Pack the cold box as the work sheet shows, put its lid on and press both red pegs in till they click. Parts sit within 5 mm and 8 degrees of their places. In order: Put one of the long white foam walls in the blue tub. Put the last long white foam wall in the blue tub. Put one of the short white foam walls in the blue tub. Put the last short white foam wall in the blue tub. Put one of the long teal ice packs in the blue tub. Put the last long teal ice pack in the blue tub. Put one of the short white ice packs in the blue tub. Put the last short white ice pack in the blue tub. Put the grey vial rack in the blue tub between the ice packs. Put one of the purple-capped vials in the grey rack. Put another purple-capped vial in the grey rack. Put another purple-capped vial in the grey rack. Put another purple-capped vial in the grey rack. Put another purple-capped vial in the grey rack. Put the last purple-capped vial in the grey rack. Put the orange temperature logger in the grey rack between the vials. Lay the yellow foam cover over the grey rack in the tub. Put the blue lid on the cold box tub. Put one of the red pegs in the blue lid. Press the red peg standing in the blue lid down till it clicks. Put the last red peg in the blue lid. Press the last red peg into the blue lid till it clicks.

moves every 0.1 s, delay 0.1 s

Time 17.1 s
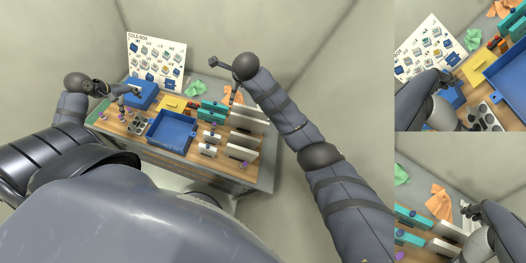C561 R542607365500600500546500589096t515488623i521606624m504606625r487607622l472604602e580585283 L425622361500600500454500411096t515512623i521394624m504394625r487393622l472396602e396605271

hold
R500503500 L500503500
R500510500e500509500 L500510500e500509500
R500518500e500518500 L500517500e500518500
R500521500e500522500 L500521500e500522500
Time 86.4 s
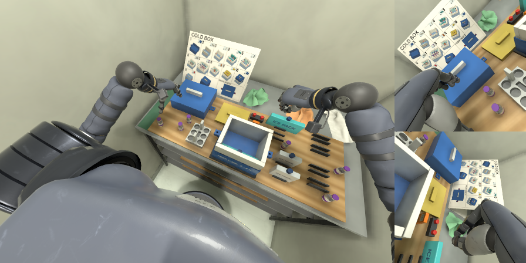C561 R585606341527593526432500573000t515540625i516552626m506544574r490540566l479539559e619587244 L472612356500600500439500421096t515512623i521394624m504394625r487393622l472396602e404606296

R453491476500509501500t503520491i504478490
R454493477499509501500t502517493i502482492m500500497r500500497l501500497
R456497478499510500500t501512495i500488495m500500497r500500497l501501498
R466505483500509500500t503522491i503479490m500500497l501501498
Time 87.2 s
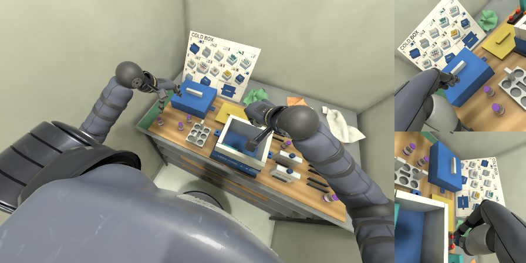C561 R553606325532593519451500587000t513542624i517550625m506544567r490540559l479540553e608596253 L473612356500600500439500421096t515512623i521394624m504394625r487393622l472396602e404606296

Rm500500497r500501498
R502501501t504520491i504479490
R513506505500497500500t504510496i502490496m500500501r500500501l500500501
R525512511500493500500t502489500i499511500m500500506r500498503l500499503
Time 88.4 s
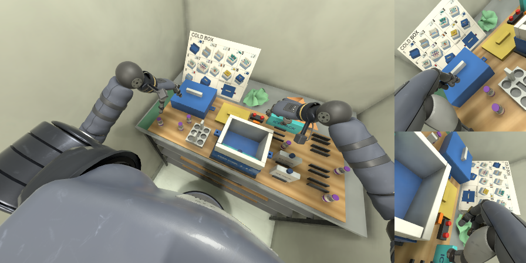C561 R589624343524593527425500566029t515516625i515577625m506543574r490540565l479539559e619589241 L472612356500600500439500421096t515512623i521394624m504394625r487393622l472396602e404606296

R547523522500487499500
R546522521501487499500
R538518516501490500500
R528512512500493500500
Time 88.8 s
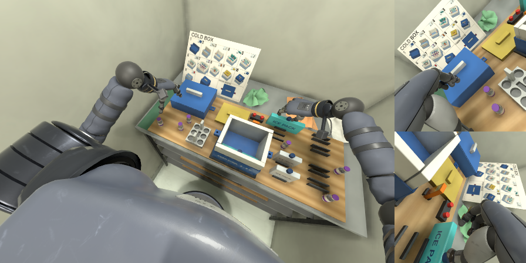C561 R610634353519593532414500551029t515516625i515577625m506543574r490540566l479539559e616587250 L472612356500600500439500421096t515512623i521394624m504394625r487393622l472396602e404606296

R515506506500496499500
R505501502
hold
hold
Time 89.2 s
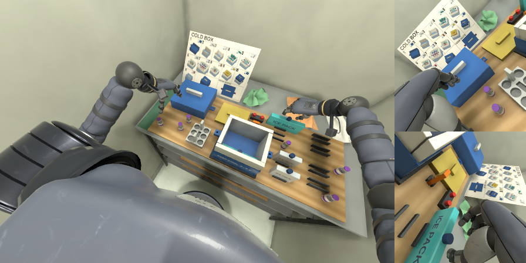C561 R617637356516593533411499545029t515516625i515577625m506543574r490540566l479539559e613585256 L472612356500600500439500421096t515512623i521394624m504394625r487393622l472396602e404606296

R501508499t500505500i500496500
R502515498t500506500
R501514499t500506500i500495500
R500509500t500505500i500496500
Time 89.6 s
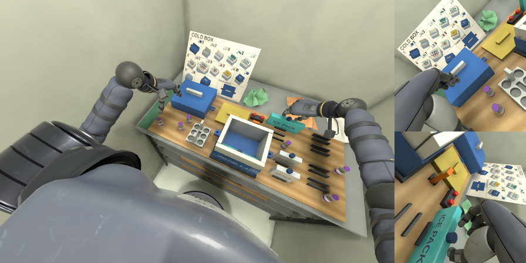C561 R618641355517593533411500545023t515521625i516574625m506543574r490540566l479539559e612587257 L472612356500600500439500421096t515512623i521394624m504394625r487393622l472396602e404606296

R500504500t500505500i500496500
Rt500505500i499496500
Rt501506500i500496500
Rt501506500i500495500
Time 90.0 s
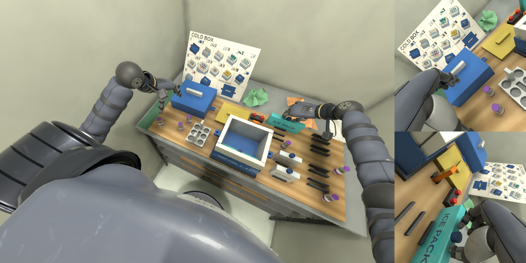C560 R618642356517593533411500545017t514525625i515569625m506543574r490540566l479539559e612587257 L473612356500600500439500421096t515512623i521394624m504394625r487393622l472396602e404606297

Rt501507499i500495500
Rt501507499i500495500
Rt501506500i500495500
Rt501500500i501494500
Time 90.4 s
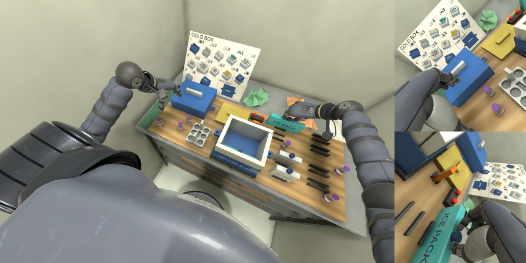C561 R618642356517593533411500545010t514530625i515566626m506543574r490540566l479539559e612587257 L472612356500600500439500421096t515512623i521394624m504394625r487393622l472396602e404606296

Ri501494500
Rt501506499i501495499
Rt501516496i501489496m500500498r500501498l500500499
Rt502524492i503482493m500500497r500500497l501500497
